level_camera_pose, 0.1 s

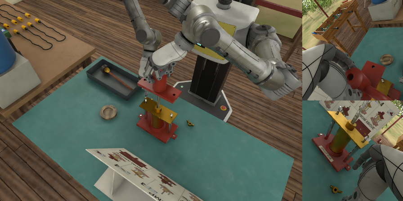R -4 768 679, 0 100 0, -26 0 -96, 46, tips 12 9 133, 16 94 135, 7 47 80, -11 43 71. L 35 534 525, -1 100 6, 93 -1 36, 43, tips 14 -21 134, 26 -80 136, 7 -80 136, -11 -47 60. Base. Camera 878, 1 79 61, 100 -1 0
R499692420500600500474500404046t500500500i500500500m500500500r500500500 L509634381499600506593499536043t500500500i500500500m500500500r500500500 B500500500

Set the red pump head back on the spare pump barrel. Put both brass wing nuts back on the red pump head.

L509639381499600507594499535028t498464488i498519495m500516495r500501500
